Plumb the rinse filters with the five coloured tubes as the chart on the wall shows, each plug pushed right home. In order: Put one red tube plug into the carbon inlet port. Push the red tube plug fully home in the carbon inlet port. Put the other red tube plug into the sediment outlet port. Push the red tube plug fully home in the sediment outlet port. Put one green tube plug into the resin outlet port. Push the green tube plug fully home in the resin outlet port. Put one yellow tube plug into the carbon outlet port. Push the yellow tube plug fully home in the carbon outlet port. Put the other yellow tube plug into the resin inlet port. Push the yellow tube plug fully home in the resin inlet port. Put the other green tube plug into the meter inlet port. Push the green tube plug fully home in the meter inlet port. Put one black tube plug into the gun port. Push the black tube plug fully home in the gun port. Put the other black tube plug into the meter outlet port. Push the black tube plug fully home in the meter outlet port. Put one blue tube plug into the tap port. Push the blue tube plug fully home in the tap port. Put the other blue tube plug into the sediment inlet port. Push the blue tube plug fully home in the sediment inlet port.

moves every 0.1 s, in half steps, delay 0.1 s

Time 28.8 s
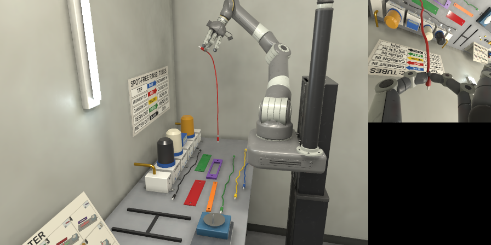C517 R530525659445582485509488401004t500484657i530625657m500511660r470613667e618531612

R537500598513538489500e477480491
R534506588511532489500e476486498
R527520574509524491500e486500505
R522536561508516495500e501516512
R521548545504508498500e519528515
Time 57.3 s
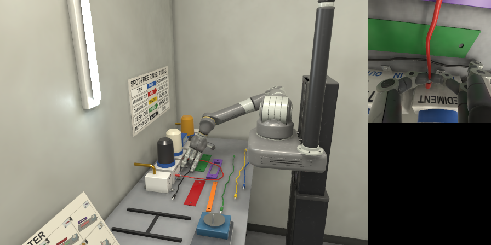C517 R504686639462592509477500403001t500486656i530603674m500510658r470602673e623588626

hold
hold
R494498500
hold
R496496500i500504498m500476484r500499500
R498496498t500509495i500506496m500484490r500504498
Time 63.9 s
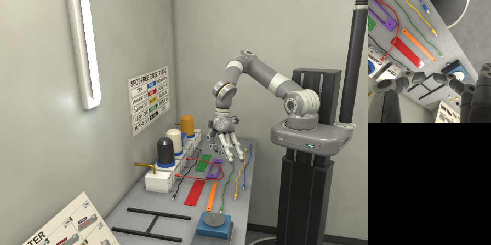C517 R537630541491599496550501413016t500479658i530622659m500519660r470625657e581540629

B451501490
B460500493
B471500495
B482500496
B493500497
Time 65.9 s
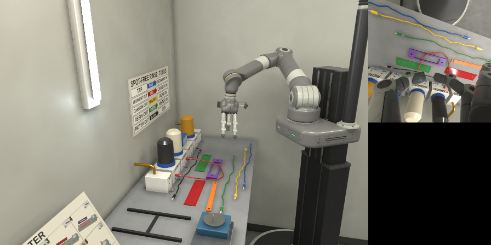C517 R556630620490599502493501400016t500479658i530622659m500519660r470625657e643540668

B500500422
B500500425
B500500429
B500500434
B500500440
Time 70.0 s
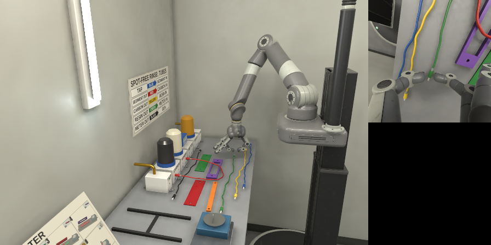C517 R574678652500600502400500505016t500479658i530622659m500519660r470625657e620522662

R495504514504520504500e468486476
R495502512504518504500e472488478
R495500510502516502500e477490479
R497498510502514502500e481490481
R497498510502510504500e485492485
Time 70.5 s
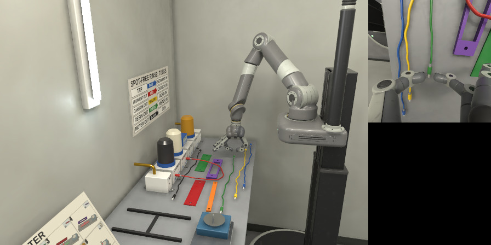C517 R572679656498600505403497523016t500479658i530622659m500519660r470625657e611518656

R498500506502508502500e489494491
R498500502e494498494
R500500502500502500500e498498496
Re500498498
R500498500
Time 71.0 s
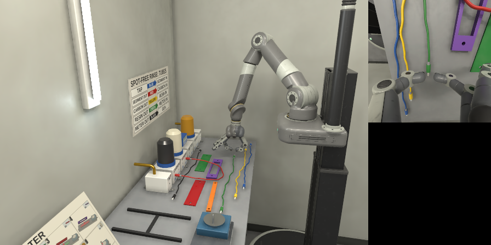C517 R572679658497600506404495528016t500479658i530622659m500519660r470625657e609517653

hold
Rt500499500m500501500
R500516500t500496500m500504500
R498538502500496500500
R496550502e463538514
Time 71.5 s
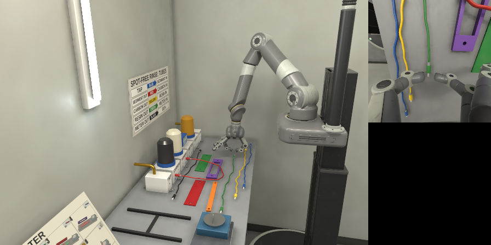C517 R572681657497600506404495527020t500477658i530622659m500521660r470625657e608518653

R496550502t500499500e467540518
R500540500
R498526500502498502500
R500512502
R502504502
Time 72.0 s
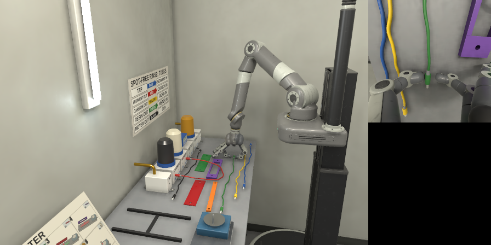C517 R571692658496600506403495525024t500475658i530622659m500523660r470625657e601528658

hold
hold
hold
Rt500505500i500502498m500495500
hold
Rt500505500m500495500
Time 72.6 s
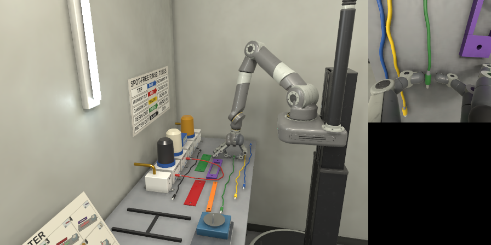C517 R572692658496600507403494525022t500476658i530622659m500522660r470625657e601528658

Rt500503500i500503497m500495500
Rt500503500m500495500
Rt500503500m500495500
Rt500504500m500495500
Rt500502498i500503497m500494497r500499501
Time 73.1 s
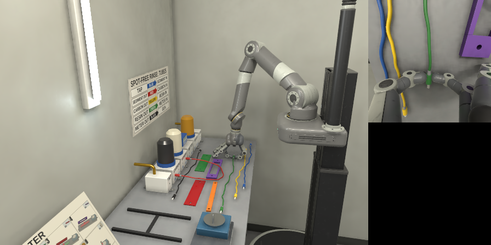C517 R572692658496600507403494525009t500482658i530621660m500514661r470625657e601528658

Rt500508495i500500499m500485491r500496503
R500502500t500513491i500496503m500477483r500492507
Rt500514491i500494505m500476483r500493506
Rt500516491i500495504m500475484r500492506
R500496500i500496503m500476485r500492506
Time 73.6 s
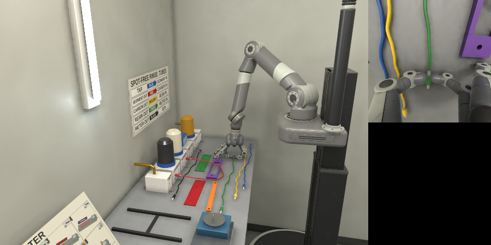C517 R572693658496600507403494525005t500483657i530614666m500512659r470619662e601529659

R500486500i500496503r500492505
R500476500i500496503m500476484r500492505
R500464498r500492505
R502462500i500498501r500492505
R502478500
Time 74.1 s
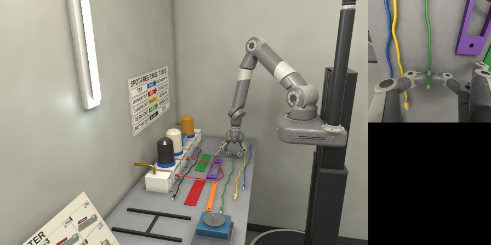C517 R571686658496600507403494525005t500484657i530609670m500512659r470605672e602523655

hold
R500500500i500497502r500498501
Ri500496503
hold
Ri500506496r500510493
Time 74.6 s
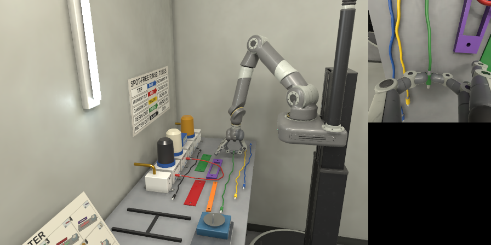C517 R572684658496600507403494525005t500484657i530605672m500512659r470600675e603521653

Rr500515490
Rr500515490
Ri500506496r500515489
Ri500506496r500512490
Ri500506496r500510492
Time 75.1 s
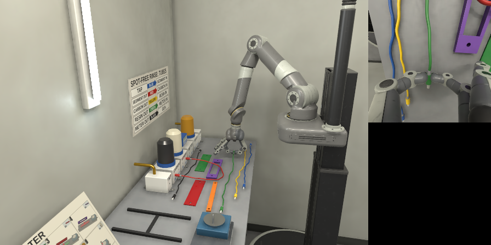C517 R572684658496600507403494525005t500484657i530612667m500512659r470619662e603521653

Ri500506495
Ri500506495
hold
hold
R500472502
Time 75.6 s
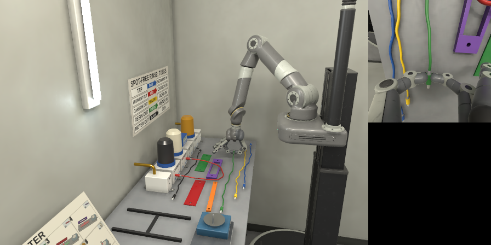C517 R572684658496600507403494525005t500484657i530620661m500512659r470627655e603521653

R503442510500498500500
R510428531502492500500
R517426551502486498500
R523434575502482498500
R529442598504476498500e597490516
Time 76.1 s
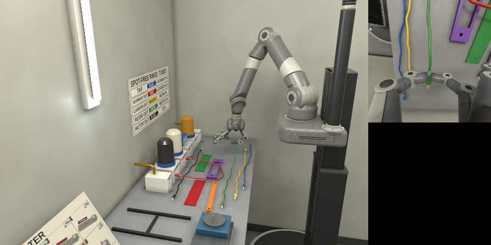C517 R574668666496600508402495518005t500484657i530620661m500512659r470626655e618511651

R529448610506472498500e589500518
R530452614506470498500
R532452614506470498500
R535454612506472498500
R529456608506468498500
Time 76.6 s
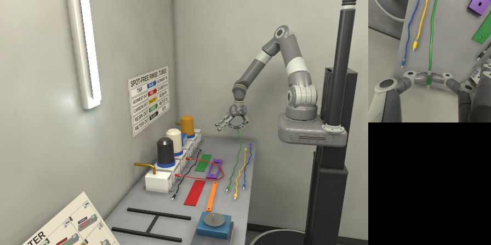C517 R583654696495599512401497490005t500484657i530620661m500512659r470626655e641510655

R517460607508460495500e545524521
R490476585506452496500e526534532
R459502553502448496500
R431526521500446494500
R414542496498446494500
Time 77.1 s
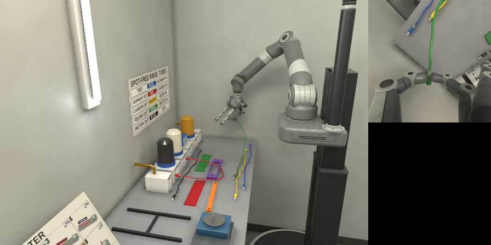C517 R580649718493599512413500450004t500484657i530620661m500512659r470626655e650518662

R406548480498444494500
R406550474498446496500
R404550474496446496500e440566534
R404550476496446496500e436570530
R406556478498448496500e427572523
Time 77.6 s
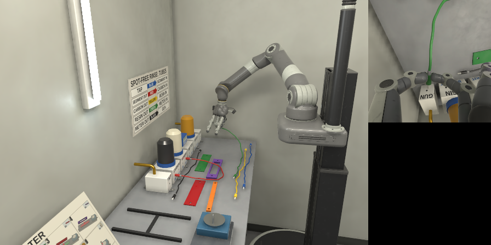C517 R555662712494600504451501413004t500484657i530620661m500512659r470626655e634535673

R410568478498454496500
R427578487498468498500
R448580501500486500500
R464560508
R472532508502500502500
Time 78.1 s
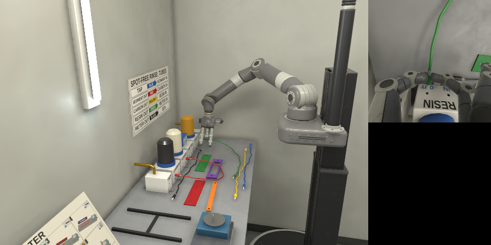C517 R535682709496600500480499402004t500484657i530620661m500512659r470626655e615556678

R480510505
R490502503
R496500502
hold
hold
hold
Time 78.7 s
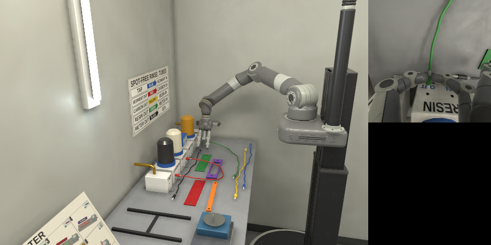C517 R531685710495600501480500402004t500484657i530620661m500512659r470626655e610561678

hold
R496498500
R494498500
R492500501
R490498503
R490498503
